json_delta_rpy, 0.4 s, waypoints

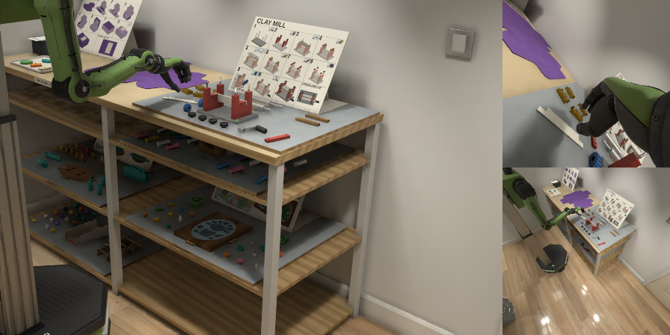R 569 -180 76, 51 -19 -84, 85 23 47, 31, tips 15 23 125, 21 69 126, 4 70 126, -13 70 121. Base. Camera -1046 -1622 652, 76 53 -38, 58 -81 3

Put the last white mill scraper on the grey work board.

{"arm": {"position": {"x": -4.0, "y": -140.9, "z": 67.2}, "rotation": {"roll": -4.5, "pitch": 3.4, "yaw": -10.9}, "thumb": {"thumb_x": -0.1, "thumb_y": 0.4, "thumb_z": 0.0}, "index": {"index_x": 0.0, "index_y": 0.6, "index_z": 0.0}, "middle": {"middle_x": 0.0, "middle_y": 0.1, "middle_z": 0.0}, "ring": {"ring_x": 0.0, "ring_y": 0.1, "ring_z": 0.0}}}
